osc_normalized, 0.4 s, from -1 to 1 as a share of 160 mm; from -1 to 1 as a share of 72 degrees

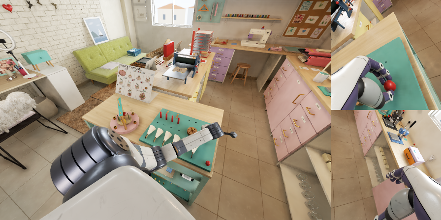R 515 -137 422, 0 0 -100, 96 -29 0, 96, tips 15 -12 123, 21 106 124, 4 106 125, -13 107 122, -28 104 102. L 616 247 53, 0 -1 -100, -80 -60 0, 18, tips 15 -31 124, 24 -64 126, 6 -63 124, -10 -40 58, -21 -40 53. Head 51 42. Camera 103 64 719, 47 58 -67, 77 -63 0

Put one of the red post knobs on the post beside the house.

[0.000, 0.000, 0.000, 0.000, 0.000, 0.000, -1.00, 0.000, 0.000, 0.000, 0.000, 0.000, 0.000, 0.000, 0.000, 0.000, 0.000, 0.000, 0.000, 0.000, 0.000, 0.000, -0.292, 0.332, 0.228, 0.000, 0.000, 0.000, 0.94, 0.000, 0.000, 0.000, 0.000, 0.000, 0.000, 0.000, 0.000, 0.000, 0.000, 0.000, 0.000, -0.004, -0.010, -0.009, 0.000, 0.000]
